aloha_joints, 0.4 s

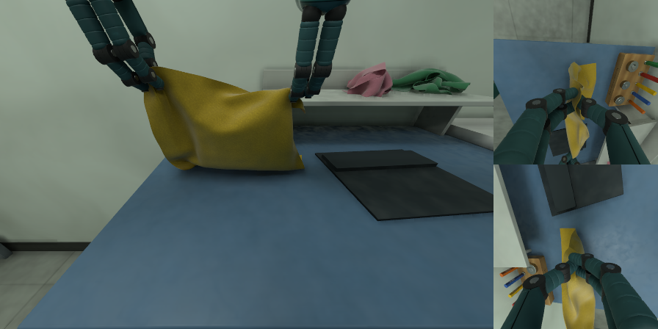R joints 100 49 -73 108 -96 90 86, 469 -85 1023, 26 -5 -96, -96 9 -26, 0, tips 0 -5 144, 12 -2 144, -12 5 147. L joints 103 68 -81 113 -83 71 66, 467 141 1039, 22 -17 -96, 98 0 22, 0, tips 0 5 145, 12 -5 146, -12 -3 147. Torso joints 479. Base. Head 0 31. Camera 198 0 1056, 85 0 -52, 0 -100 0
[1.805, 1.185, -1.413, 1.964, -1.449, 1.244, 1.156, 0.00, 0.000, 0.005, 0.145, 0.012, -0.005, 0.146, -0.012, -0.003, 0.147, 1.739, 0.863, -1.277, 1.883, -1.675, 1.565, 1.495, 0.00, 0.000, -0.005, 0.144, 0.012, -0.002, 0.144, -0.012, 0.005, 0.147, 0.479, 0.000, 0.000, 0.000, -0.002, 0.548]

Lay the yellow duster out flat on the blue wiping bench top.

[1.762, 1.207, -1.452, 2.146, -1.582, 1.207, 1.323, 0.00, 0.000, -0.016, 0.133, 0.012, 0.011, 0.138, -0.012, 0.015, 0.138, 1.681, 0.892, -1.315, 2.057, -1.750, 1.512, 1.632, 0.00, 0.000, 0.014, 0.133, 0.012, -0.013, 0.138, -0.012, -0.015, 0.138, 0.480, 0.000, 0.000, 0.000, -0.002, 0.548]
